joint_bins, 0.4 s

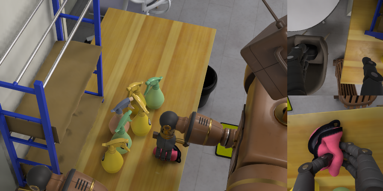R joints -8 -1 103 -1 -95 -90, 392 -233 24, 0 -1 -100, 0 100 -1, 12, tips 0 -13 143, 23 13 145, 0 17 147, -23 12 145. L joints 49 0 55 0 -104 90, 699 237 223, 0 0 -100, 0 -100 0, 126, tips 0 76 145, 23 -74 147, 0 -74 147, -23 -74 147. Torso joints 855. Camera 278 818 1640, 13 -63 -76, -97 -25 4

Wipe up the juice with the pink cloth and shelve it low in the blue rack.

128 120 127 120 129 126 0 128 128 128 128 128 128 128 128 128 128 128 128 128 128 128 128 128 128 255 128 128 128 128 128 128 128 128 128 128 128 128 128
